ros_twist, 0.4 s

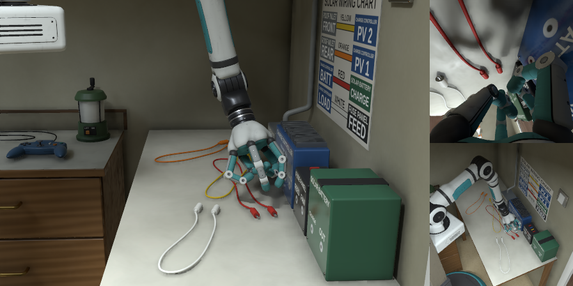R 555 -185 56, 6 -57 -82, 9 -81 57, 41, tips 0 28 100, 26 -8 108, 16 23 146, -17 23 146, -25 -8 109. Base. Camera -28 -1052 456, 45 85 -28, 89 -46 0

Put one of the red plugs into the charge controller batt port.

twist: {linear: {x: 0.001, y: 0.002, z: -0.104}, angular: {x: -0.02, y: -0.01, z: 0.03}}
gripper: {position: 0.040}
thumb: {thumb_x: 0.000, thumb_y: 0.000, thumb_z: 0.000}
index: {index_x: 0.000, index_y: 0.000, index_z: 0.000}
middle: {middle_x: 0.000, middle_y: 0.000, middle_z: 0.000}
ring: {ring_x: 0.000, ring_y: 0.000, ring_z: 0.000}
little: {little_x: 0.000, little_y: 0.000, little_z: 0.000}
cmd_vel: {linear: {x: 0.000, y: 0.000}, angular: {z: 0.000}}
